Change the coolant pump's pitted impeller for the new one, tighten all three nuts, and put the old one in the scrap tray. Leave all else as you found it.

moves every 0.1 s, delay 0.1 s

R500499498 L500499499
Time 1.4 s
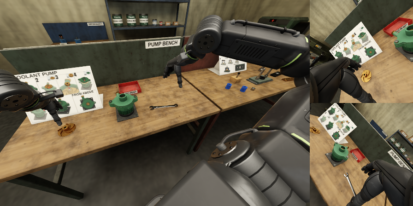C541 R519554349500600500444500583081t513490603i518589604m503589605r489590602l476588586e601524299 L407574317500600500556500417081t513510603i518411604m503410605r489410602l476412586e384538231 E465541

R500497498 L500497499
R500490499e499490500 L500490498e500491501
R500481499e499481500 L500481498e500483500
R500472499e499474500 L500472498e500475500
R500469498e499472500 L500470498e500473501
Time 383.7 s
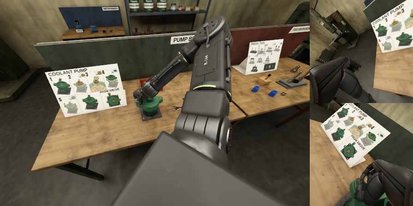C547 R474618361488599501449493586007t514525590i515550592m505538553r491535547l482535543e548526344 L381572280500600500582500442081t513510603i518411604m503410605r489410602l476412586e390535191 E444548

R503500496500554506500e449501509
R502500496500534504500e459494504
R502500497500516502500t501504498i501494497e476494501
R502500497500505501500t501500500i500499500
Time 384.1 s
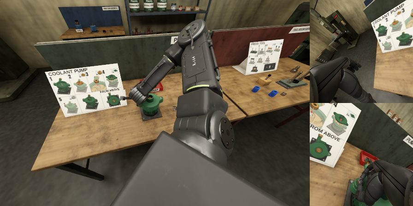C547 R475618360485598509512493599007t512525590i515551592m505538553r491536547l482535543e535528347 L381572280500600500582500442081t513510603i518411604m503410605r489410602l476412586e391535191 E444548

R502500498500500501500t501499500i500501500
R502499498500498501500t501497500
R501499499500486499500i500502499
R501500499500466497500t500495500i499502499e530498496
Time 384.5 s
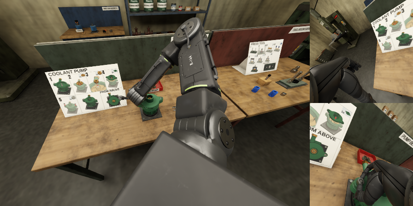C547 R475618360485598510516493598007t513525591i515552593m505538553r491536547l482535543e532527347 L381572280500600500582500442081t513510603i518411604m503410605r489410602l476412586e391535191 E444548

R501500499501447495500t500493500i499506499m500499503r500499503l500500502e539494491
R499499500502437494500t500494500m500500505l500499503
R499499500504433494500t500495500m500500505r500499506l501498505e528484487
R498499500505432494500t500496500m500500505r500499504l500499503
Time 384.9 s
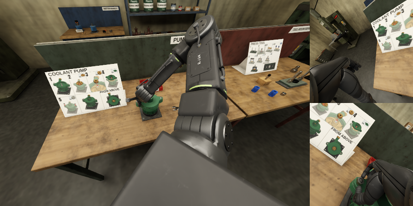C547 R474618360487599503468493594015t514519590i514557591m505537555r492535549l482534544e542525345 L381571280500600500582500442081t513510603i518411604m503410605r489410602l476412586e390535191 E444548

R499499499506432495500t500498500m500500504r500500503l500500503
R500499499507432496500m500499504r500500502l500500502
R501499499507432497500t500501501
R502499498507432498500t500502501r500500502l500500501
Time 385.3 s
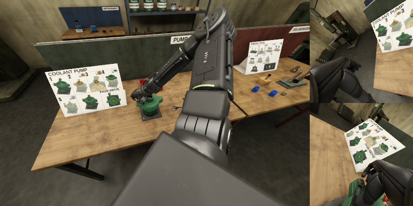C547 R473618360492600501410492544019t514516590i514558591m505537561r492534553l482533548e548521342 L381571280500600500582500442081t513510603i518411604m503410605r489410602l476412586e391535191 E444548

R502499498508432500500t500503500l500500501
R501499498508432501500
R502500498507432503500t500502500r500499501
R502499498506432504500t500502500
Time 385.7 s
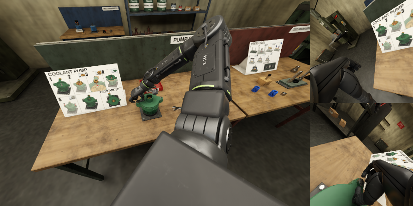C547 R473618360491600503406493467016t514519590i514558591m505536562r492534555l482533550e547526344 L381571280500600500582500442081t513510603i518411604m503410605r489410602l476412586e390535191 E444548

R502499498504433505500
R501499497503433506500
R500499497502445506500
R500499497501466504500
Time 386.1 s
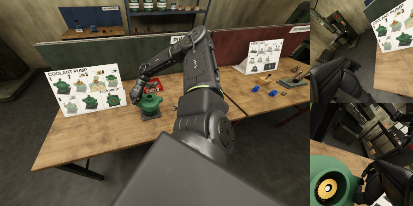C547 R473618359485599500458494410015t514520590i514558591m505536562r492533556l482533550e537533348 L381571280500600500582500442081t513510603i518411604m503410605r489410602l476412586e390535191 E444548

R500499497500486502500t500504500i500495500
hold
R501499498500501500500i500495500
R501499499500502500500t500498500i501495500
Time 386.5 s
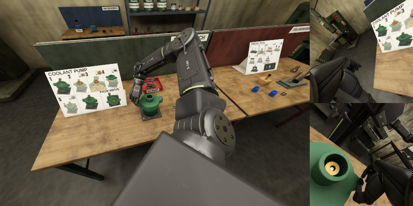C547 R473618359481598496485493401011t514523590i514555591m505536562r492533556l482533550e531534349 L381571280500600500582500442081t513510603i518411604m503410605r489410602l476412586e391535191 E444548

Ri500495500
Ri500495500
Rt501500500i500499500
Rt501504499i501497498m500500499r500500499
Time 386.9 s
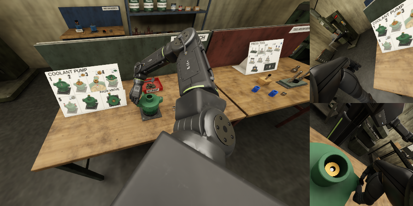C547 R473618359481598496484493402010t514521590i515550592m505536562r492533556l482533550e531534349 L381571280500600500582500442081t513510603i518411604m503410605r489410602l476412586e391535191 E444548

Rt501508497i501494496m500500497r500500497l501500498
Rt500505498i501496497
R500499499500504499500t500504499i501495498m500500497
R500499499499522497500m500500497r500500498l501500498
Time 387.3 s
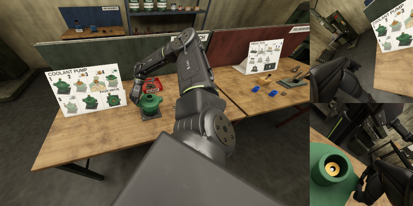C547 R473618359481598496484493402007t515524590i515551591m505536560r492533553l482533548e532534349 L381571280500600500582500442081t513510603i518411604m503410605r489410602l476412586e391535191 E444548

R500499499499542496500r500500498
R501499499497557495500m500500497r500500498l500500498
R501499500496564495500t500504498i501493497r500500498l500500498
R501499500494566496500t501505497i501492496m500500497r500500498
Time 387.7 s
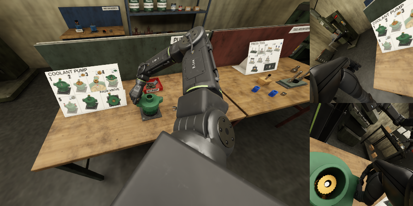C547 R473618359485599502448494415007t514524591i515551592m505536557r492533552l483533546e540532348 L381571280500600500582500442081t513510603i518411604m503410605r489410602l476412586e391535191 E444548

R501499500493567497500t501506497i501491495r500500498l500500498
R502499499493566498500t501507497i502490495m500501498r500501498l500501498
R503499499493566499500t501508497i502490495
R503499499493566500500t501508496i502489494r500501499
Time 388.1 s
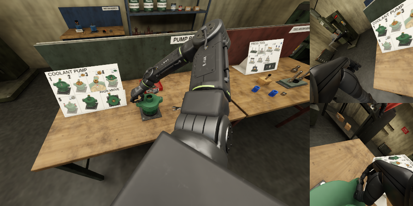C547 R473618360492600503403493476006t514525590i515550592m505537554r492533549l482533544e548526344 L381571280500600500582500442081t513510603i518411604m503410605r489410602l476412586e390535191 E444548

R503499498493567501500r500501499l500501499
R503499498493567503500e487491500
R503499497494566504500
R503499497495566505500e482510509
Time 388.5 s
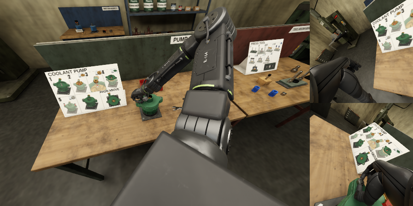C547 R473618360491600500415492552007t513525591i515550592m505537553r492535548l482535543e547520342 L381571280500600500582500442081t513510603i518411604m503410605r489410602l476412586e390535191 E444548

R503500496496566506500i502490494r499501499e477516513
R503500496497566507500e465515513
R503500495498563507500e457514511
R503500495500545505500t506508495r500501500
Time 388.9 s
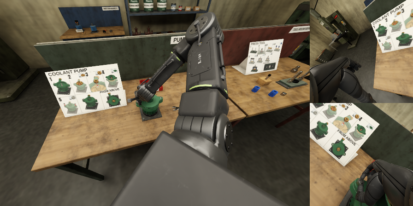C547 R474618361486599504476493597006t510525591i515551592m505537553r491535547l482535542e540524345 L381572280500600500582500442081t513510603i518411604m503410605r489410602l476412586e390535191 E444548

R501499495500525503500t505506497i501492496
R500499496t502501499i500498499
R500499496500502501500t501498501i500501501r500499500
R499499496501499501500t501497500i500502500
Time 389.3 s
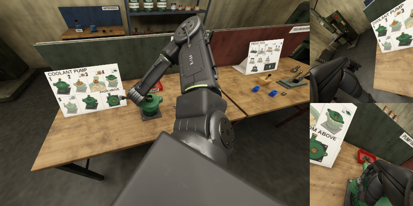C548 R475618360485598509516493598004t509527590i515550591m505537553r491536547l482535542e532526347 L381571280500600500582500442081t513510603i518411604m503410605r489410602l476412586e391535190 E444548

R499499497501494500500t501496500i499503500
R499499498500477498500t501494501
R500499499500457496500t502491501i499507500m500500501r500500501l500500501e535496494
R500499499502441495500t505490500i499506500m500499505r500498502l500499503e540491490
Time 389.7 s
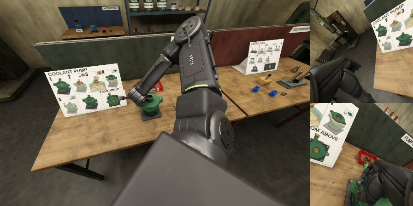C548 R475618360485599508508493599007t508526590i515553592m505537553r491535547l482535542e534526347 L381572280500600500582500442081t513510603i518411604m503410605r489410602l476412586e391535191 E444548

R500499498503434494500t506491500m500499506r500499505l500498505
R500499498505432495500t506492500i500501500m500499506l500499503
R499499499506432495500t503498500m500500504r500500503
R499500499507432496500t500503500m500500503r500500502l501500501
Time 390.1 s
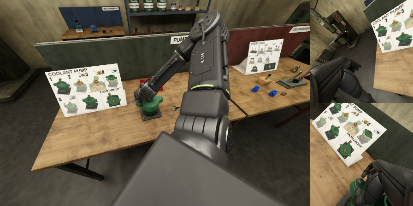C547 R473618361489599500434493575019t515515591i514558592m505536560r492534552l481533547e546521343 L381571280500600500582500442081t513510603i518411604m503410605r489410602l476412586e390535191 E444548

R499500499507432496500t499505500
R500500498508432498500r500500502
R501500498508432499500t499503500l500500501e501520508
R502499498507432501500r500500502l500500501
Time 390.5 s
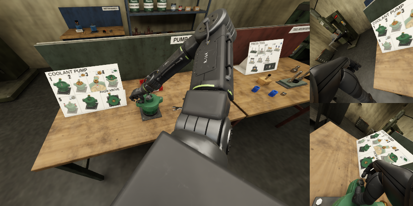C547 R472618360492600502400492506015t514520590i514558592m505536562r492534554l482533548e548524343 L381572280500600500582500442081t513510603i518411604m503410605r489410602l476412586e390535191 E444548

R502499499507432502500l500500501
R503499499507432503500l500500501
R502499498506433504500l500500501
R502499497504433506500l500500501
